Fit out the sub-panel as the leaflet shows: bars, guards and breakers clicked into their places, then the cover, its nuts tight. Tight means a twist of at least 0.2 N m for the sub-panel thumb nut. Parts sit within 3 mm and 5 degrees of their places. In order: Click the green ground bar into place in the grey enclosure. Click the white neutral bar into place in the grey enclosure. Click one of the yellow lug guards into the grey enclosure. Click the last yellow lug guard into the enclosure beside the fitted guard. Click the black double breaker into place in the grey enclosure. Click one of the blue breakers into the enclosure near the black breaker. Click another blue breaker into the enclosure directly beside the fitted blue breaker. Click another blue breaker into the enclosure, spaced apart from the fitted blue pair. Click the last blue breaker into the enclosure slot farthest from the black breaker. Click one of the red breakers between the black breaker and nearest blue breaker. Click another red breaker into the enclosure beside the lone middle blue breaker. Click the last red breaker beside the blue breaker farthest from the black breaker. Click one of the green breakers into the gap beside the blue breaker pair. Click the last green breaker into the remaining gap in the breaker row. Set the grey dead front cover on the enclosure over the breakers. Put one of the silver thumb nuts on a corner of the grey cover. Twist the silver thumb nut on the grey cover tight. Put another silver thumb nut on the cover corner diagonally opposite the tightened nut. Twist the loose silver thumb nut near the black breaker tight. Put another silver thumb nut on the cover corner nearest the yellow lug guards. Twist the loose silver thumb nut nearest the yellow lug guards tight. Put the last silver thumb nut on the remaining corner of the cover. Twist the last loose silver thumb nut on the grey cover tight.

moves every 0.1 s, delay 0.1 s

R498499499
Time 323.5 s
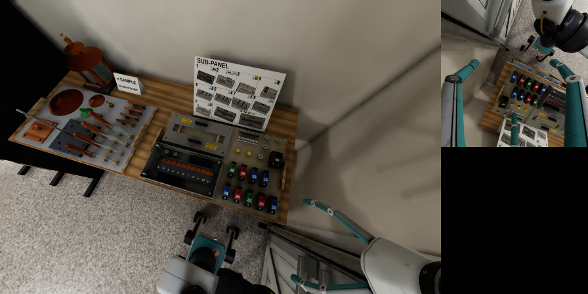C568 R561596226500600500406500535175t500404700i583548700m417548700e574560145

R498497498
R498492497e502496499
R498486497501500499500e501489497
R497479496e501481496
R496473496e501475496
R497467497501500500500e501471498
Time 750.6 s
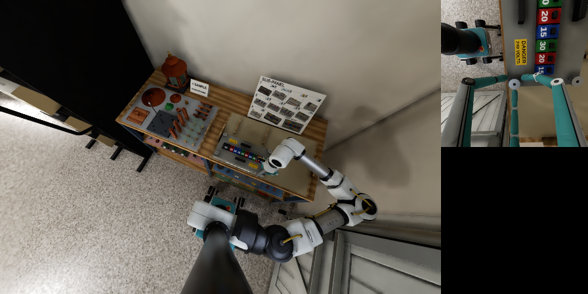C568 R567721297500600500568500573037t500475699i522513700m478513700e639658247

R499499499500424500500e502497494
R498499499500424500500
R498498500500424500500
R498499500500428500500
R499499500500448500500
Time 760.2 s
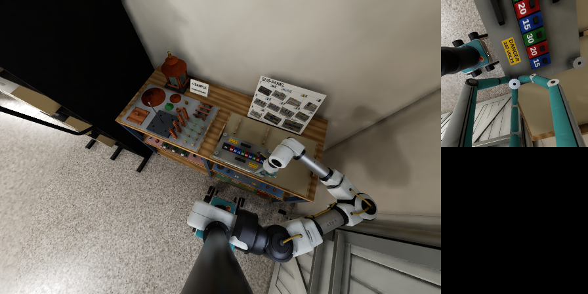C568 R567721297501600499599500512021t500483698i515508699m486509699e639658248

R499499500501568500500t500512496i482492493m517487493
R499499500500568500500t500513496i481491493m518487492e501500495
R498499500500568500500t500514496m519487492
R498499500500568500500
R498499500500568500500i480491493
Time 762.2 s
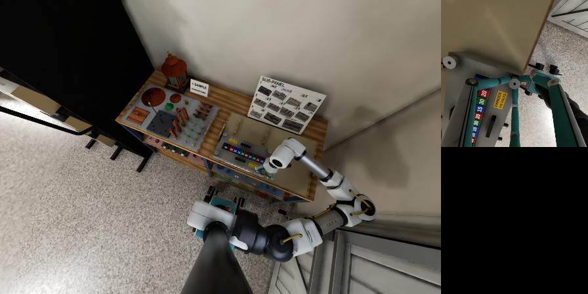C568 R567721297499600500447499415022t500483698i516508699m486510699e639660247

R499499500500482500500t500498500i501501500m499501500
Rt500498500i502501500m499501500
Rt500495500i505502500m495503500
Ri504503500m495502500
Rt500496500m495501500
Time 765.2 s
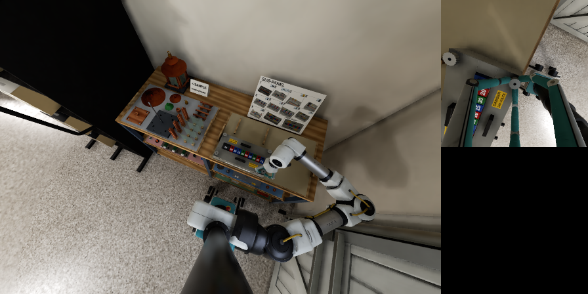C568 R567721297499600499449499414019t500484698i516507699m487509699e639660247

R498498499500507499500
R498498499500507499500i464483483m532480484e503497495
R499498499501506500500
R499498499501506500500i463484483m531479484
R499498499500506500500
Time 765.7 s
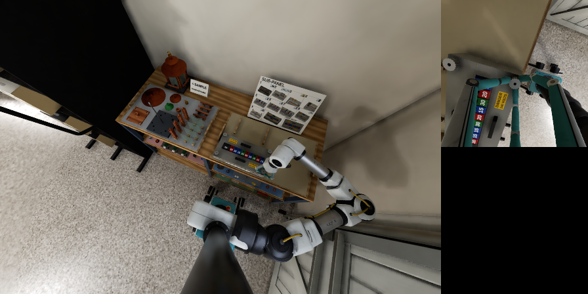C568 R567722297499600500442500419019t500485698i516507699m488510699e639660247

R499498499500507500500m530477483
R498498499500507500500i462485482
R499498499500507500500
R499498499500506500500
R499498499500506500500i461486482m529476483
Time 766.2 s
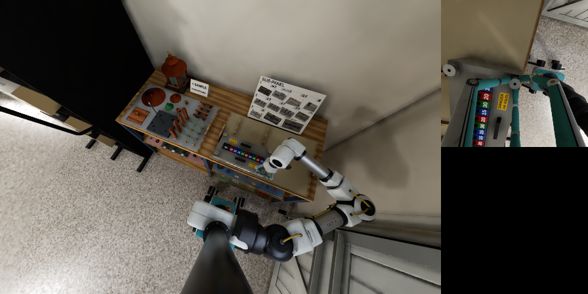C568 R567722297499600500435499424019t500485698i516507699m488510699e639660246

R498498499500506500500
R498498499500507500500
R498498499500507499500
R498498499500507499500i461487482m529475483
R498498499500507500500
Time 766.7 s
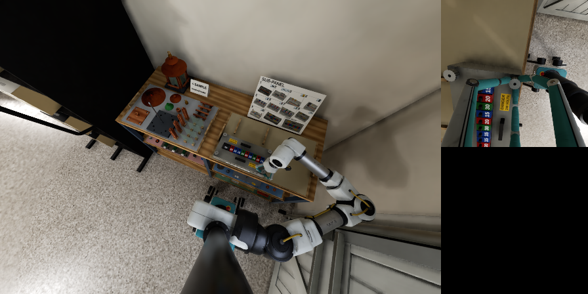C568 R567722297499600500428499430019t500484698i516507699m488510699e639660247

R499498499500506500500
R499498499500506500500i460488482m529474483
hold
R498498499500503500500
hold
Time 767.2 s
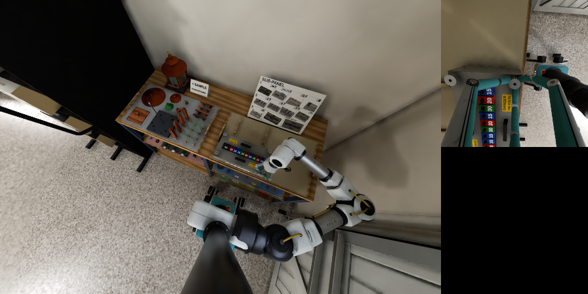C568 R567722297499600500424499435019t500485698i515507699m487509699e639660247

hold
hold
R498498499500502500500i460489482m528474483
R498498499500504500500
R498498499500506500500
R498498499501506500500
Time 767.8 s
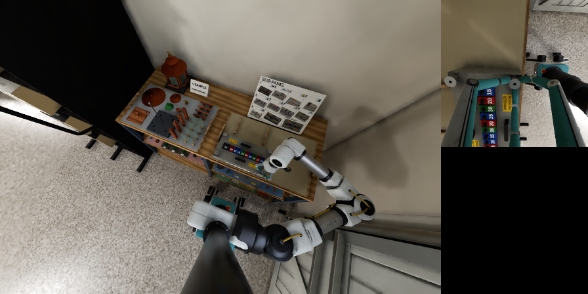C568 R567722297499600500422499437019t500484698i514509699m487509699e639660247

R498498499501506500500
R498498499500506500500
R498498499500506500500
R498498499500506500500
hold
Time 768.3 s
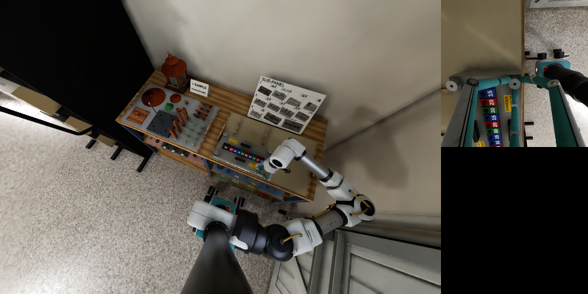C568 R567722297499600500418499443019t500484698i514509699m487509699e639660246

Rt501525490i462486482m528473483
hold
hold
R498498499500503499500
R499498500500504499500
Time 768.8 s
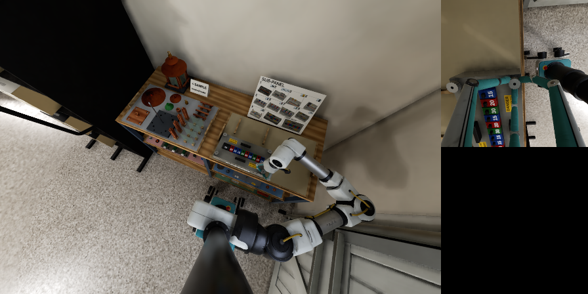C568 R567722297499600500417499445019t500484698i514509699m487508699e639660247

R499498500500505500500
R499498499500506500500
R499498499500506500500
R498498499500506500500
hold
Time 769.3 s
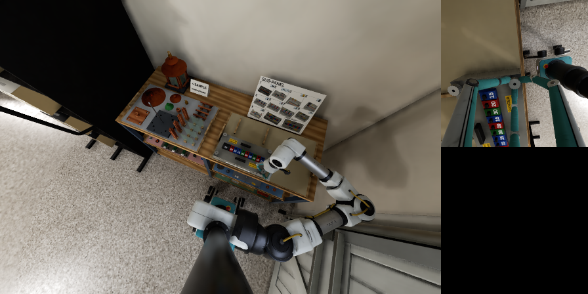C568 R567722297499600500413499450019t500484698i514509699m487508699e639660247

hold
hold
hold
R499498499500499500500t501519493i471489487m523481488
R499498499500498500500t500507498i490496497m508493497
R499498499500496500500t500499500i500501500m499500500
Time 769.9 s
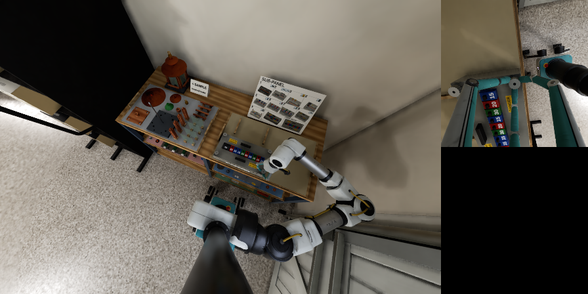C568 R567722297499600500413499451020t500483698i515508699m487508699e639661246

R499498500500495500500t500499500i501501500m499500500
Rt500499500i501502500m498500500
Rt500498500i501501500m499500500
Rt500495500i505503500m494503500
R498499499t500494500
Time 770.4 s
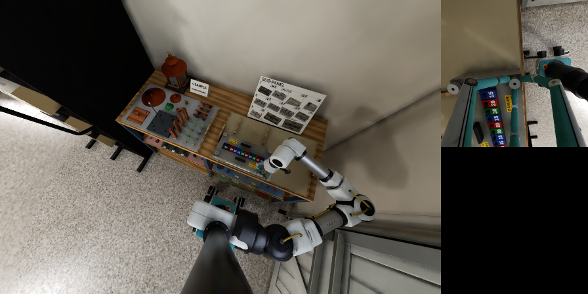C568 R567721297499600500415499447028t500479699i518511699m483510699e639660247

Rt500496501
hold
Rt500499501m499500500
hold
R499495500t500494500i505503500m495503500
R499487500t500489500i510506500m490506500
R499477501t500485500i514508500m486508500
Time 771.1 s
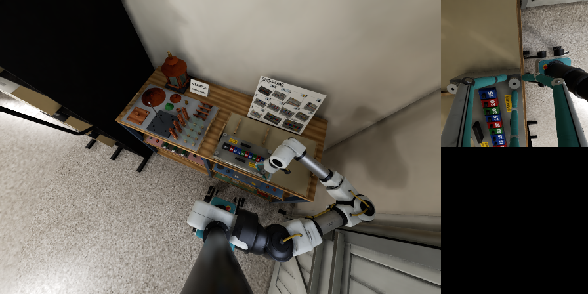C568 R567720297499600500415499447048t500469700i526515699m474515699e639660247

R499468502t500483500i515508500m485509500e501484502
R500459507t500483500i515509500m485509500
R502452516t500486500i512507500m488507500
R504448525e495472516
R505447534t500497500e494465518
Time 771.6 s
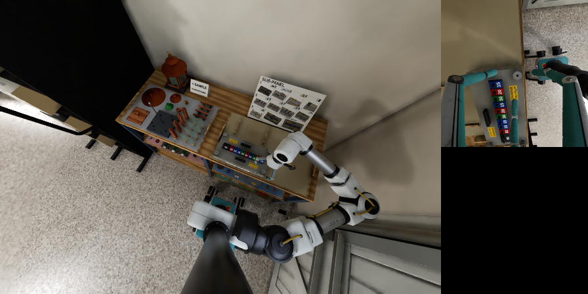C568 R568705301499600500415499447096t500445700i547527699m453527699e638652251

R505450537500500499500e492458518
R505456537i501500500e492464516
R505464532e492470513
R503472524e494473507
R502481516e497479501
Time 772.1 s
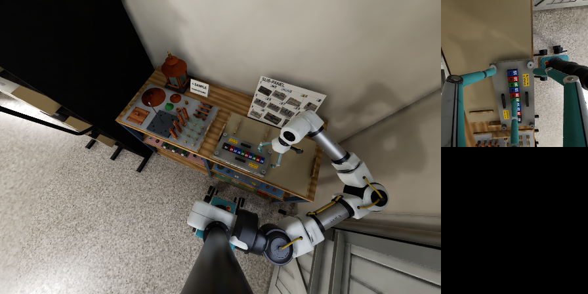C568 R570689314499600500415499447097t500445700i548527699m453528699e635640257

R500488509
hold
hold
hold
R499499499
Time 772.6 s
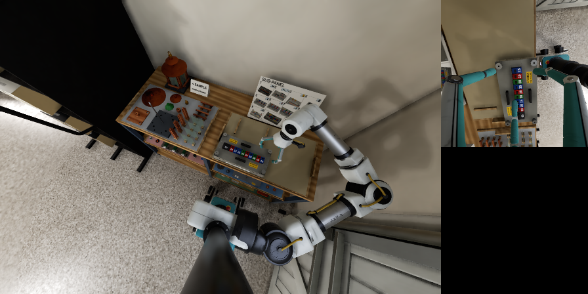C568 R571686318499600500415499447097t500445700i548527699m453528699e634635259

hold
hold
hold
hold
hold
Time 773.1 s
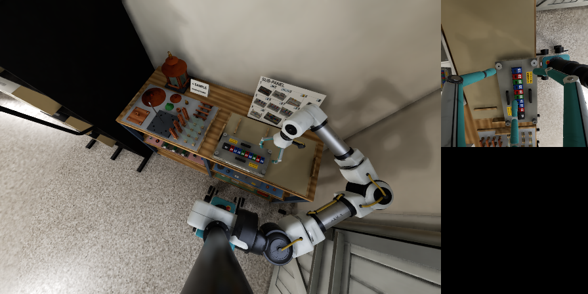C568 R571686317499600500415499447097t500445700i548527699m453528699e634635259

hold
hold
hold
hold
hold
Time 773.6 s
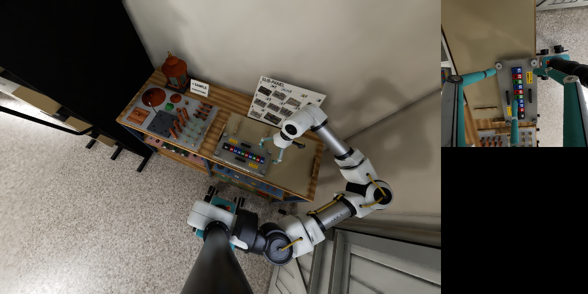C568 R571686317499600500415499447097t500445700i548527699m453528699e634635259

done
